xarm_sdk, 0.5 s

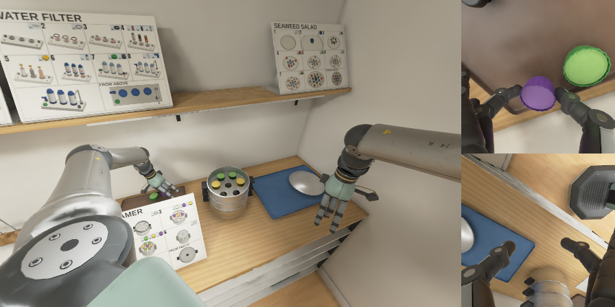R 618 -32 281, 0 0 -100, -100 -5 0, 62, tips 0 -41 145, 23 100 132, 0 39 146, -23 100 132. L 394 732 50, 18 -14 -98, -21 96 -17, 42, tips 0 31 144, 23 -91 138, 0 -29 146, -23 -88 140. Base. Head 36 35. Camera 127 55 770, 66 47 -58, 58 -81 0
right.set_servo_cartesian([618.4, -32.5, 281.0, 179.8, 0.2, -87.3])
right.set_gripper_position(415)
right.move_thumb(0.0, -40.6, 145.1)
right.move_index(23.0, 99.6, 131.9)
right.move_middle(0.0, 38.7, 146.2)
right.move_ring(-23.0, 99.6, 131.9)
left.set_servo_cartesian([394.2, 731.9, 50.0, -170.0, 8.0, -166.2])
left.set_gripper_position(281)
left.move_thumb(0.0, 30.7, 144.5)
left.move_index(23.0, -90.5, 138.4)
left.move_middle(0.0, -28.7, 145.9)
left.move_ring(-23.0, -88.3, 139.8)
base.move(0.0, 0.0, 0.0)
head.move(35.6, 35.4)

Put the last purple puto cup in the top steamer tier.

right.set_servo_cartesian([618.2, -32.5, 281.1, 179.8, 0.4, -87.3])
right.move_thumb(0.0, -40.5, 145.2)
right.move_index(23.0, 102.5, 129.0)
right.move_ring(-23.0, 102.5, 129.0)
left.set_servo_cartesian([394.7, 728.3, 84.3, -170.0, 8.0, -165.1])
left.set_gripper_position(182)
left.move_thumb(0.0, 27.4, 143.7)
left.move_index(23.0, -86.9, 140.6)
left.move_middle(0.0, -22.9, 144.9)
left.move_ring(-23.0, -86.8, 140.9)
base.move(0.0, 0.1, 0.0)
head.move(35.5, 35.5)
